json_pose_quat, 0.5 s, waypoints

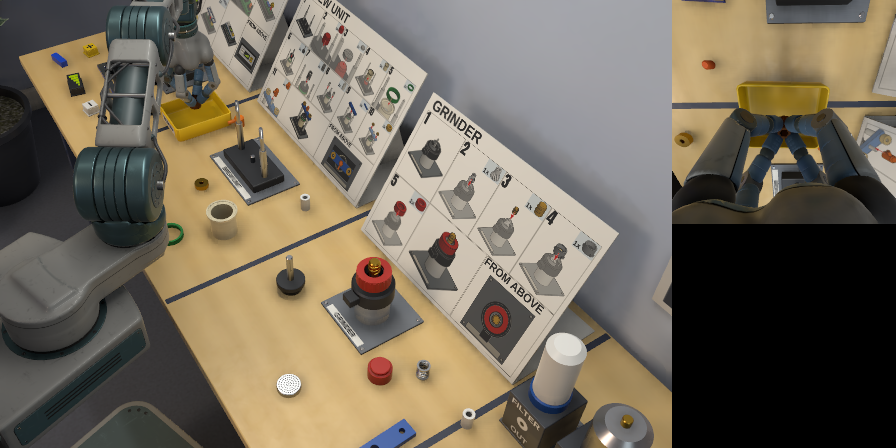R 638 318 869, 0 0 -100, 44 -90 0, 12, tips 0 -15 156, 15 0 157, 0 16 156, -15 0 156. Base. Camera -221 -796 1845, 54 45 -71, 64 -77 0
{"arm": {"position": [0.638, 0.318, 0.869], "rotation": [0.000, -0.975, -0.223, 0.002], "gripper": 0.012, "thumb": [0.000, -0.015, 0.156], "index": [0.015, 0.000, 0.157], "middle": [0.000, 0.016, 0.156], "ring": [-0.015, 0.000, 0.156]}, "base": [0.000, 0.000, 0.000]}

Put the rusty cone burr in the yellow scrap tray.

{"arm": {"position": [0.634, 0.318, 0.833], "rotation": [0.001, -0.975, -0.224, 0.001], "gripper": 0.000, "thumb": [0.000, -0.008, 0.153], "index": [0.004, 0.000, 0.151], "middle": [0.000, 0.005, 0.151], "ring": [-0.005, 0.000, 0.150]}}
